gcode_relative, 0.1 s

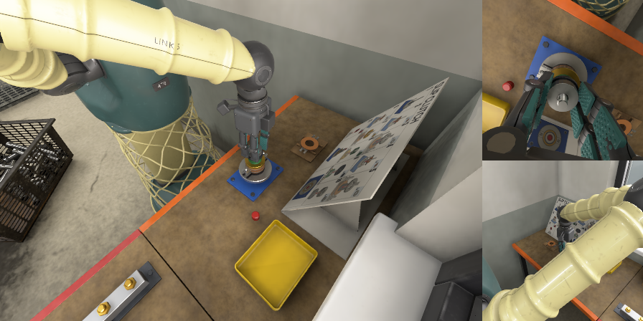R 601 22 137, 1 0 -100, -20 98 0, 36. Base. Camera 874 -261 588, -47 40 -79, 71 70 -7

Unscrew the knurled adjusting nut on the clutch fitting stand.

G91 G1 X0.0 Y0.0 Z0.0 A0.0 B0.0 C8.6 S0.0
